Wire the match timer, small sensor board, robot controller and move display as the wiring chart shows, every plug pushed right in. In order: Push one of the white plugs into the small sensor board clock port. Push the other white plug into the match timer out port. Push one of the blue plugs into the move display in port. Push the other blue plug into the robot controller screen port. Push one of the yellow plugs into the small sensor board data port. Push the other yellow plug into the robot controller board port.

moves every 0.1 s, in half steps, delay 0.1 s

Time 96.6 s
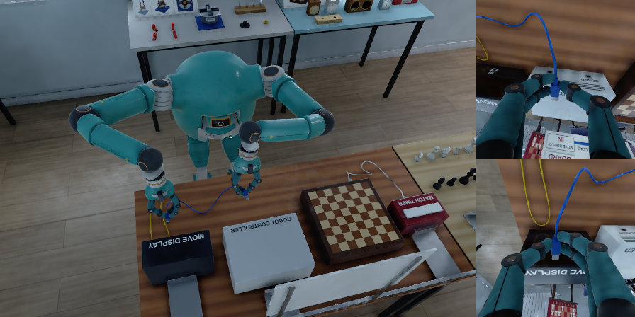C550 R452753395511598481595495530007t500488645i512510646m488513647e386699448 L517750416498597474596509525007t500513645i512492646m488487646e581713463

R516598499514498495500 L475592490506500498500e475540486
R514590501512496495500 L475590492506500498500
R510572501510498495500 L479578491506500498500
R506556500506498498500 L484568493506500498500
R504536500504498498500 L488552495504500500500
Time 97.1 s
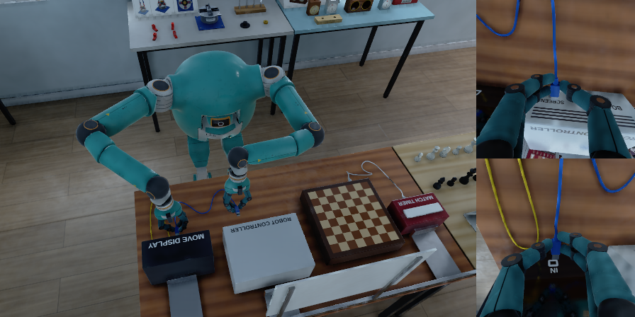C550 R456777395515599493594488531007t500488645i512510646m488513647e390708443 L511773413501598481596505526007t500513645i512492646m488487646e575723460

R502520500 L494540498502500500500
R502508500 L496524500
L498512500
hold
hold
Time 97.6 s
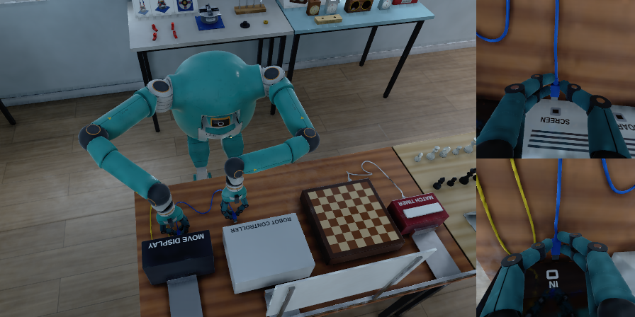C550 R456781394515599494594487531007t500488645i512510646m488513647e390709443 L509781413501598482596504526007t500513645i512492646m488487646e573727460

hold
hold
L500500500502500500500
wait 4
L500498500
L500498498
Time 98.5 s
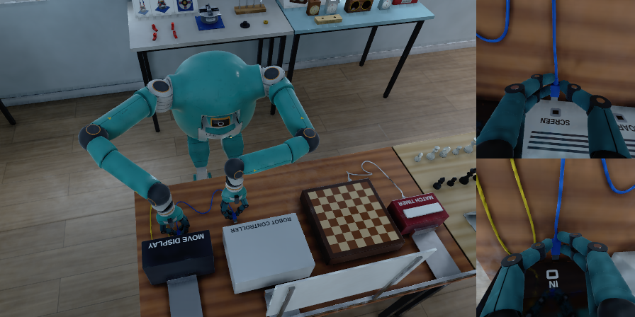C550 R456781394515599494594487531007t500488645i512510646m488513647e390709443 L509781413501599483596504526007t500513645i512492646m488487646e573727460

hold
L500500500
hold
hold
R501500490 L505500490
R503498478502502502500 L509502477
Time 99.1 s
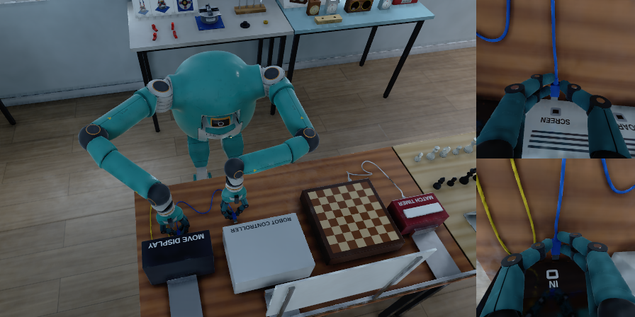C550 R456781394515599494594487531007t500488645i512510646m488513647e390709443 L509780412501599483597504526007t500513645i512492646m488487646e573727460

R504498470e525498484 L510504469498500500500
R506498466 L512504467
R506498468 L512502469
R504498474500502502500 L510500473
R503498480 L507500480
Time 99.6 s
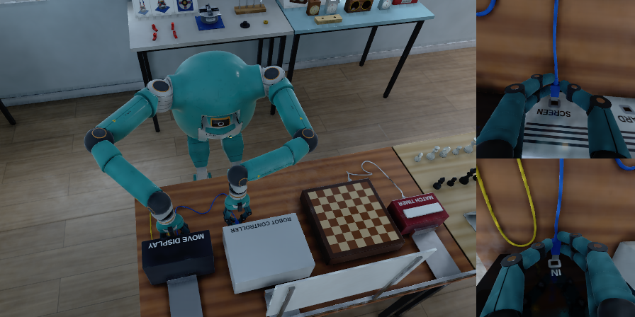C550 R457780386514599495595488530007t500488645i512510646m488513647e395710440 L512781405501598482596504526007t500513645i512492646m488487646e572727459

R503498486 L503500486
R501498492 L501500490
R502498494 L503500490
R501496490 L503500486
R503496486 L505500484
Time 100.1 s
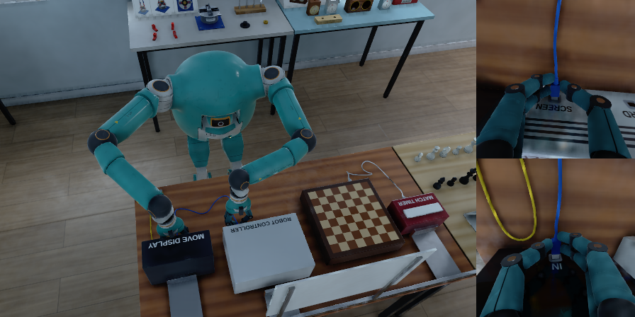C550 R458780384513599495595489529007t500488645i512510646m488513647e398710438 L513781401501598482597504526007t500514645i512492646m488487646e570727459

R505498482 L505500484
R505498478 L505500482
R504498476 L507500478
R506500472 L506500476
R506500472 L507500478
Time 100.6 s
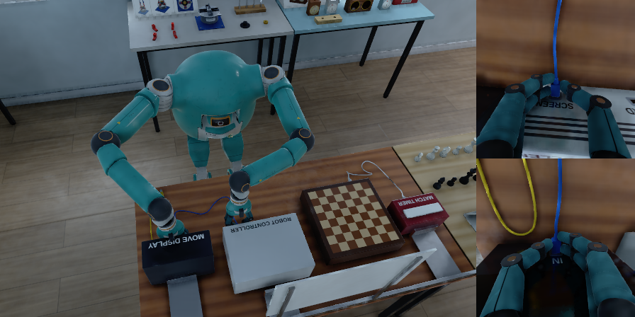C550 R458780381513599496595489530007t500488645i512511646m488513647e401711437 L514781399501599483597504526007t500514645i512492646m488487646e569727459

R506498470 L505500484
R508500471 L503500488
L502500496
R507500478 L500500500
R505498486 L498502504e506492502
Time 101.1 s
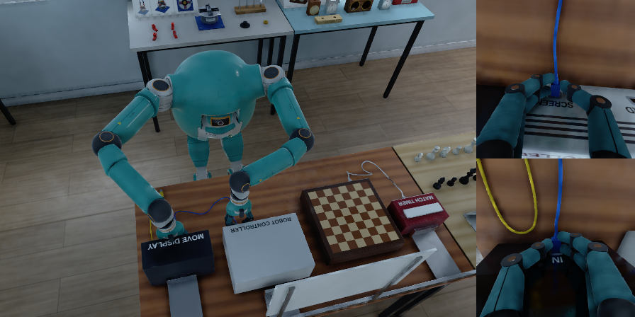C550 R458780380513599496595489530007t500488645i512511646m488513647e402712436 L514781399501598482597504526007t500514645i512492646m488487646e569727458

R505498490 L498502504
R504500494
hold
hold
hold
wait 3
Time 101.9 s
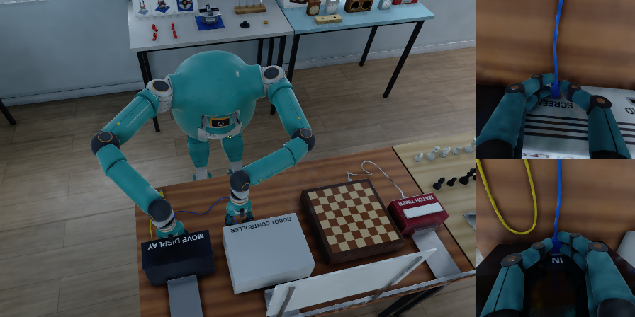C550 R458780380513599496595489530007t500488645i512510646m488513647e401711437 L514781400501598482596504526007t500514645i512492646m488487646e570726459

hold
Rt500516492i500488494m500487494 Lt500484493i500512495m500511495
Rt500506496i500497497m500495497 Lt500494497i500502498m500504497
Rt500495500i500507500m500504499 Lt500504500i500491500m500495499
Rt500491501i500510501m500508500 Lt500508501i500488501m500493501
Rt500490501i500511501m500508500 Lt500509501i500487501m500493501
Ri500508501m500507501 Li500493501
Rt500497500i500503500m500506500 Lt500502500m500498500
Rt500501500m500505501
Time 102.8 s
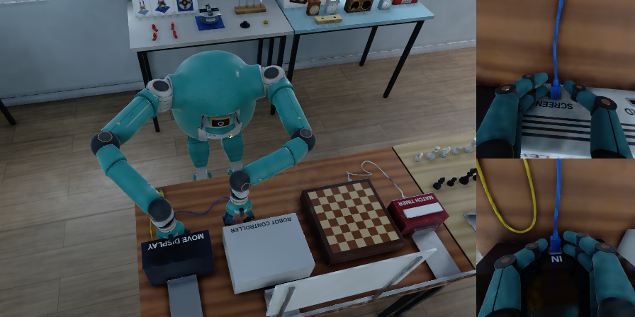C550 R458780380514599494595489530027t500477645i512522647m488520646e401711437 L514781400501598482596504526026t500523645i512479647m488479647e570726459

R500496502502502500500t500501500i500499500 L500498502500498500500
R500490506502504500500 L499492508500496502500
R497482516502516500500m500501500 L495478518498486504500
R492472529504532500500m500498500e477474514 L494464532499470508500
R488464537502548500500m500497500e471468522 L491454543497454512500
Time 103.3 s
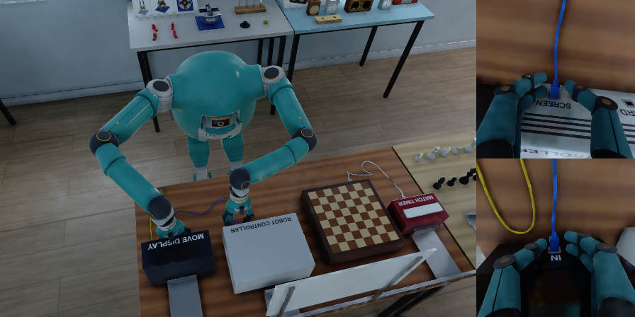C550 R458778381514599494596488524028t500478645i512521647m488524647e399710438 L513779402500598482595505531026t500522645i512479647m488479647e571726459

R486460539502558498500e469468522 L489450547497442516500
R486462539502564496500e464474526 L491450547497436518500
R486460537500566496500e468474526 L491448543497434520500
R486464535500566496500e472472526 L491452541497432520500
R486466535500566494500 L493454541499432522500
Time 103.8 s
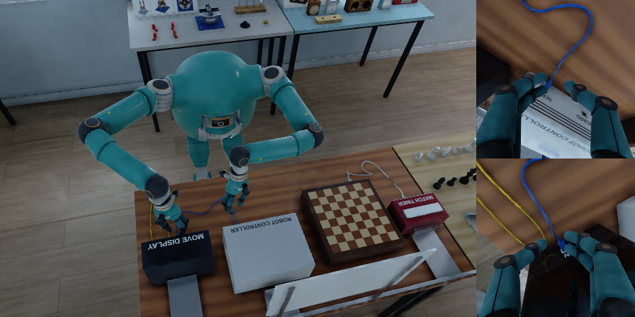C550 R455767391512598488595485473026t500478645i512521647m488522647e390702444 L510766414497597477566520573026t500522645i512479647m488479647e577722461

R488466533499566492500 L492452539499432522500
R488468533499568492500 L492458537501432522500
R488466531499568492500 L490458535502432524500e508484503
R488468531499568490500 L492458535502432524500e506480504
R488470529499568488500 L492458533503432522500
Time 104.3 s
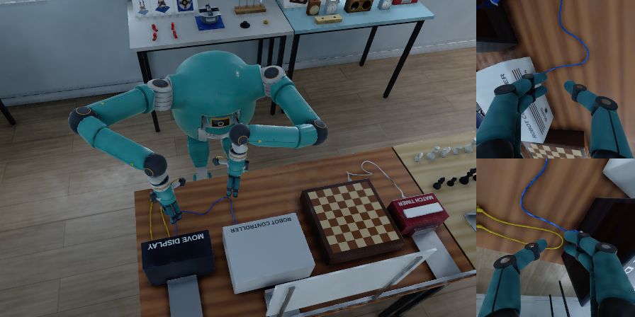C550 R452758400510598480560478423026t500478645i512521647m488521647e383697451 L508754424493596473505528596026t500522645i512479647m488479647e580719462

R488468529499568486500 L492460533506434524500
R488470529501568486500 L492466531506436524500e504462506
R488470529503568486500 L496466526505434522500e508458507
R488470529503568486500 L496468524505436522500e504468506
R488472527503568486500 L495474522505440522500e500486502
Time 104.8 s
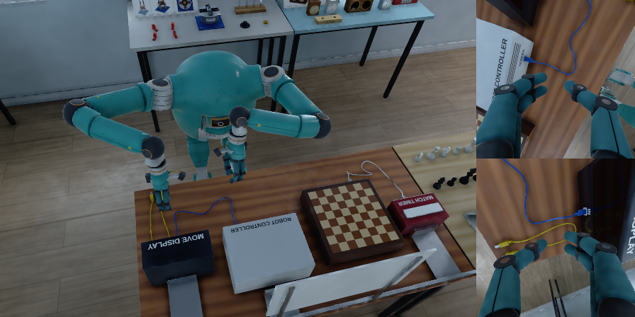C550 R448749409508596475494475403026t500478645i512521647m488521647e377694458 L506742433490595470438518577026t500522645i512479647m488479647e581710464

R490474525503566484500 L495480516505452518500e502490502
R489474523501566484500 L497488508503468514500e502494502
R489476523503566484500 L498496504503482508500e504498502
R491476523503566484500 L500498502
R491480519501562484500 L500500500500498500500
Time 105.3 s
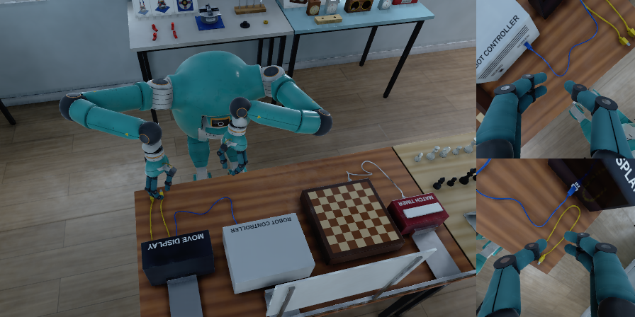C550 R445742415506596473436483425026t500478645i512521647m488521647e374692463 L505739436488594469416507553026t500522645i512479647m488479647e581708464

R491482517499560486500e493490514
R495488512499550488500
R499492508499534490500
R498496504502518494500
hold
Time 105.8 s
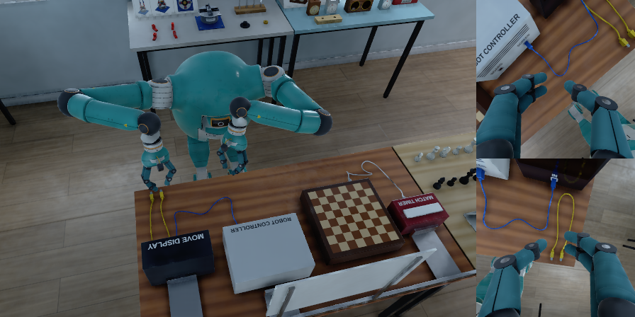C550 R444739419505595470409492460026t500478645i512521647m488521647e373691465 L505739436488594469415507553026t500522645i512479647m488479647e581708464

R500500500500502500500
hold
hold
hold
B499497500
B498492500
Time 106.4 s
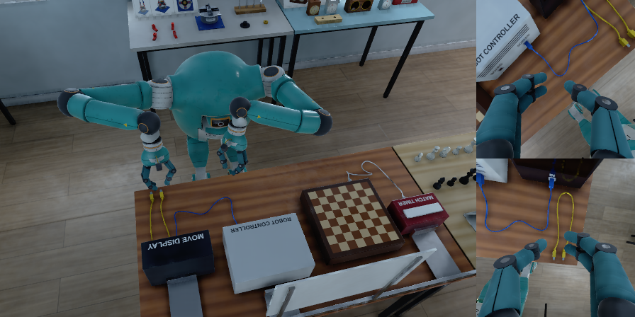C550 R444739419505595470408493461026t500478645i512521647m488521647e373691465 L505739436488594469415507553026t500522645i512479647m488479647e581708464

B497488500
B496484500
B495481501
B494477501
B494474501
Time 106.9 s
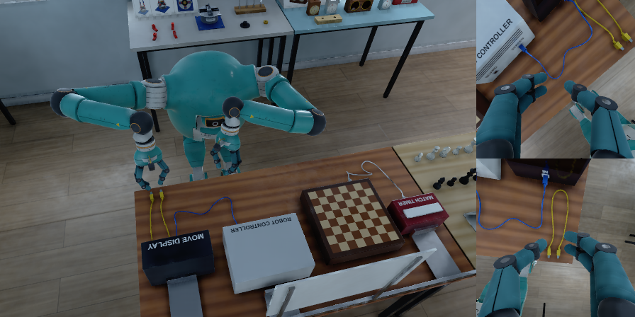C550 R437739419505595470408493461026t500478645i512521647m488521647e366691465 L498739436488594469415507553026t500522645i512479647m488479647e574708464

B493471500
B492469500
B491467501
B491465501
B491463501
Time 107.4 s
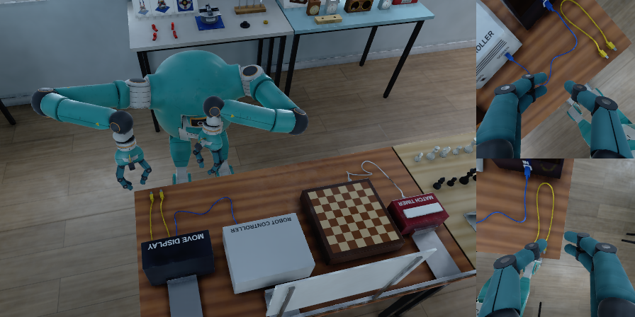C550 R421739420505595470408493461026t500478645i512521647m488521647e350691465 L482739437488594469415507553026t500522645i512479647m488479647e558708465

B491462500
B491461501
B490461501
B490461501
B490462500
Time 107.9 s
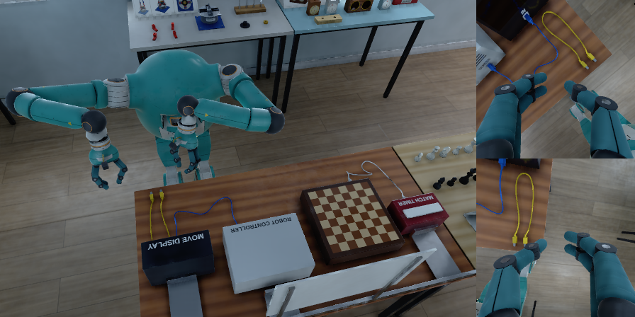C550 R398739420505595470408493461026t500478645i512521647m488521647e325691465 L459739437488594469415507552026t500522645i512479647m488479647e533708466

B491463501
B491465501
B492467501
B492469500
B493471500
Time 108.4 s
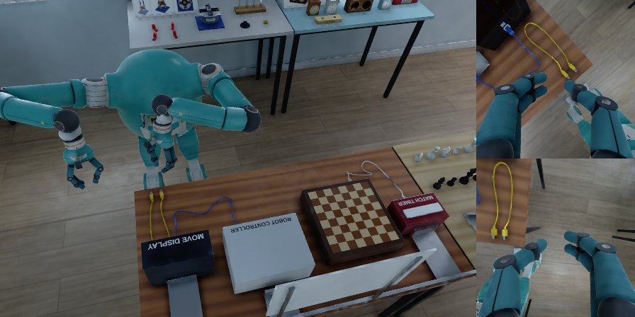C550 R380739420505595470408493460026t500478645i512521647m488521647e309691466 L441739438489594469415507552026t500522645i512479647m488479647e518708466

B493474501
B494477501
B495480500
B496484500
B497488500
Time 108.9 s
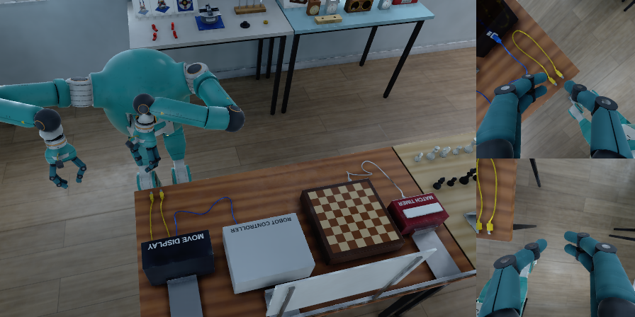C550 R366739420505595470408493460026t500478645i512521647m488521647e295691466 L428739438489594469415507552026t500522645i512479647m488479647e504708467

B498492500
B499496500
hold
L502500500
hold
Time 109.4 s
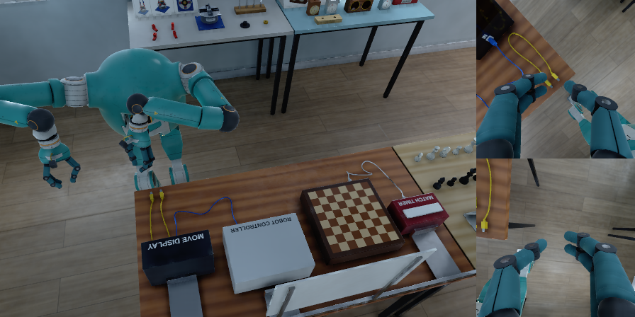C550 R362739420505595470408493460026t500478645i512521647m488521647e291691466 L424739438489594469415507552026t500522645i512479647m488479647e500708467

hold
Li500501500m500501500
L500504500504494500500t500495500i500506500m500505500
L502512500508486501500
L504524498514476503500i500506500m500505500
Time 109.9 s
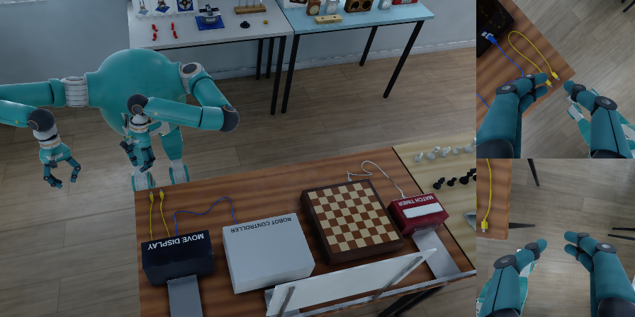C550 R363739420505595470408493460026t500478645i512521647m488521647e291691466 L424739438489595470413506550022t500520645i512481647m488481647e500708467

L508536497520466503500t500499500i500501500m500501500
L510552499524454502500t500495498i500505498m500505498e500510498
L512562499528448502500t500497500i500502500m500502500e502506500
L514566497528446500500t500495498i500505498m500505498e496514496
L512568497526448496500t500490496i500509497m500509497
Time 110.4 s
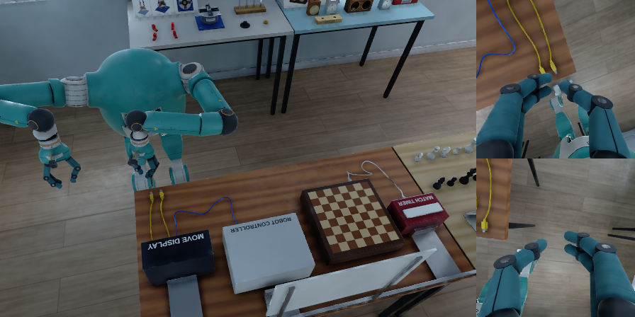C550 R363739420505595470408493460026t500478645i512521647m488521647e291691466 L427752438495599488401497513011t500515645i512487646m488486646e499711466

L508556499520460495500t500499500i500502500m500501500
L504544502514472495500t500495499i500504499m500503499e498462504
Re502498500 L504538504512478495500t500506503i500494502m500495502e491394513
L508534499510478497500m500496502e477378518
L508534499510478497500e471410514
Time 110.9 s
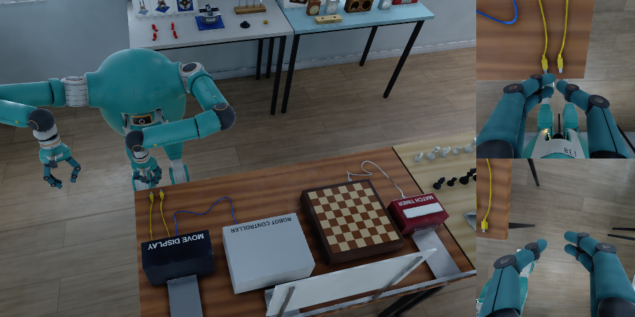C550 R363739420505595470408493460026t500478645i512521647m488521647e291691466 L429766438501600504402502479007t500513644i512489646m488488646e495698467

L506526498506484498500e474448508
L504516500504492498500e484476503
L502508500e494494500
hold
hold
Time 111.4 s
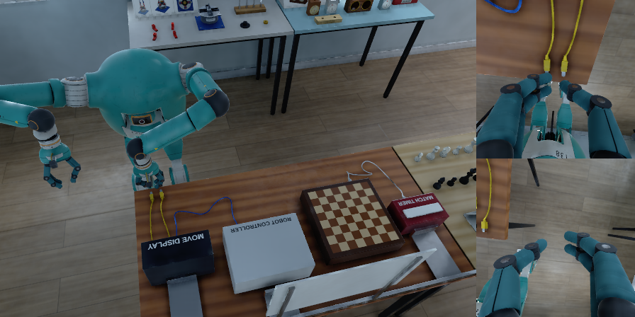C550 R363739420505595470408493460026t500478645i512521647m488521647e291691466 L429770438502600507404504472011t500515645i512486646m488487647e491691468

hold
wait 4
L500514496
L501530490
L501542484
L501548482500500502500
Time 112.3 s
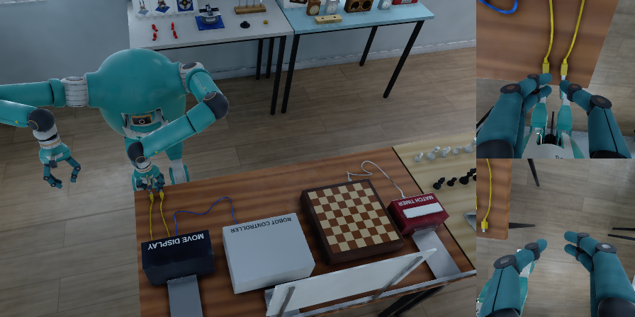C550 R363739420505595470408493460026t500478645i512521647m488521647e291691466 L430774436502600507404504472011t500515645i512486646m488487647e490693467

L501546488
L499538492
L498528496498502504500
L498522500497500510500
L498516500493500522500e537510512
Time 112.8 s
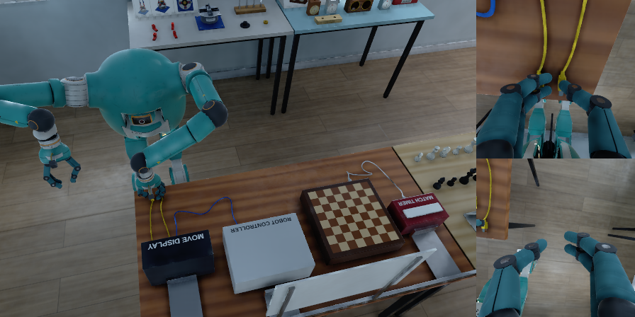C550 R363739420505595470408493460026t500478645i512521647m488521647e291691466 L429784434499600507404501473009t500513644i512486646m488487647e490700464

L498516500492500533500t500503502
L496516500492500535500t500505503
L492518499494500528500t500506504
L488516499t500503502
L486514497502500496500t500502501
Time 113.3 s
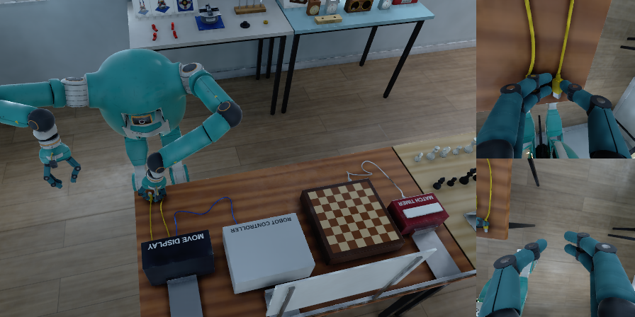C550 R363739420505595470409493460026t500478645i512521647m488521647e291691466 L427786433474597500407475473012t500516646i512486646m488487646e502705468

L484512495507500480500
L484508495508500469500t500499500i500499501
L488508497508500469500t500498499
L492510497506500476500i500498502
L496508496505500486500t500498499
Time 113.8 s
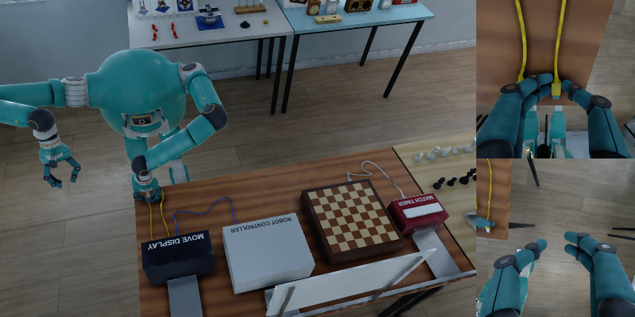C550 R363739420505595470408493460026t500478645i512521647m488521647e291691466 L424787432494600505404495472013t500517646i512487645m488486647e490704463

hold
Lt500499500
hold
Li500503501
Li500504501
hold
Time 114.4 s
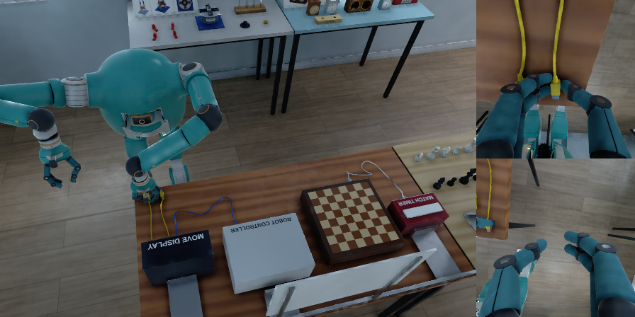C550 R363739421505595470408493460026t500478645i512521647m488521647e291691466 L423787432498600506404500472012t500516646i512487646m488486647e485703462

L500510500i500505500
Lt500496498i500502499m500503499
Lt500488495i500507497m500509497
Lt500482492i500512495m500514495
Lt500481491i500514494m500515493
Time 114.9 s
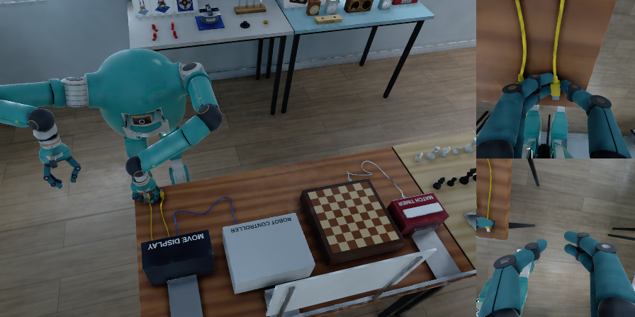C550 R363739420505595470408493460026t500478645i512521647m488521647e291691466 L424787432498600506404500472009t500514645i512489646m488487647e485703462

L500508500m500515494
hold
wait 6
R506502502t500505500i500495500m500494500 L504500500500502500500
R516506503502502500500 L508490499498508500500
R535512508504502498500t500505500i500495500m500494500 L520470495494518500500
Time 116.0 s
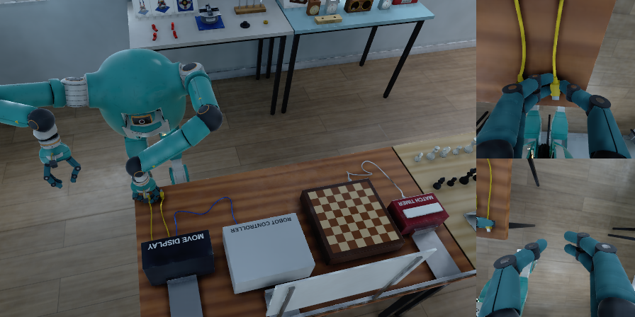C550 R363739421505595470408493461022t500480645i512519647m488519647e292691465 L424787432498600506404500474007t500513645i512489645m488487646e486703462

R553518515504502496500t500501500i500499500m500498500 L533452490488530499500e533466520
R569524520504502494500t500506498i500495498m500495498 L553446485480542499500e550456531
R582530523501504492500t500502500i500497500m500498500 L569446484474550498500
R590534526501504490500t500506498i500495498m500494498 L583452481472554494500
R596536528503502490500t500511496i500491497m500490497 L589454476469558492500
